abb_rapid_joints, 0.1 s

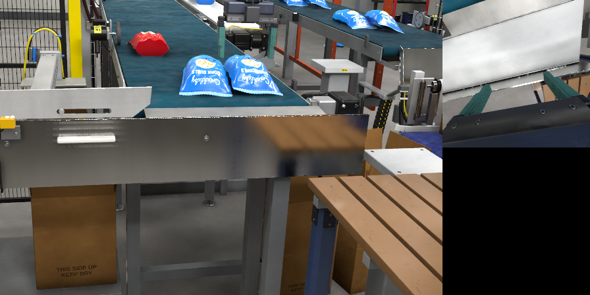R joints -64 13 -13 113 4 55 50, 499 393 190, -1 0 -100, -2 -100 0, 110. Camera -868 770 452, 92 -22 -34, -22 -98 5
MoveAbsJ [-64.1,13.1,-13.0,112.8,3.9,54.7,50.3], vmax, fine, tool0;
g_MoveTo 110.0;

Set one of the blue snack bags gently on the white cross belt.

MoveAbsJ [-58.4,16.2,-14.4,109.9,5.0,54.6,42.8], vmax, fine, tool0;
